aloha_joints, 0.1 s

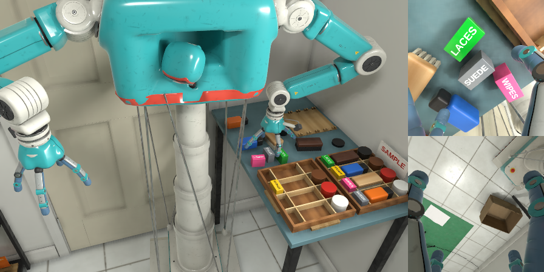R joints 37 70 -35 125 -100 98 146, 354 -333 328, 0 0 -100, 0 100 0, 126, tips 0 -73 123, 72 0 123, 0 72 123, -72 0 123. L joints -6 65 -94 133 -10 -68 -76, -29 294 71, 0 0 -100, 98 18 0, 103, tips 0 58 123, 96 0 109, 0 -58 123, -96 0 109. Torso joints 656. Base. Camera 918 -69 864, -79 10 -61, 12 99 0
[-0.110, 1.128, -1.634, 2.320, -0.174, -1.195, -1.333, 0.82, 0.000, 0.058, 0.123, 0.096, 0.000, 0.109, 0.000, -0.058, 0.123, -0.096, 0.000, 0.109, 0.640, 1.225, -0.618, 2.185, -1.752, 1.711, 2.545, 1.00, 0.000, -0.073, 0.123, 0.072, 0.000, 0.123, 0.000, 0.072, 0.123, -0.072, 0.000, 0.123, 0.656, 0.000, 0.000, 0.000]

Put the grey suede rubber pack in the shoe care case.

[-0.106, 1.107, -1.630, 2.272, -0.168, -1.167, -1.331, 0.71, 0.000, 0.053, 0.123, 0.096, 0.000, 0.108, 0.000, -0.047, 0.123, -0.096, 0.000, 0.109, 0.640, 1.225, -0.618, 2.184, -1.753, 1.711, 2.544, 1.00, 0.000, -0.073, 0.123, 0.072, 0.000, 0.123, 0.000, 0.072, 0.123, -0.072, 0.000, 0.123, 0.656, 0.000, 0.000, 0.000]
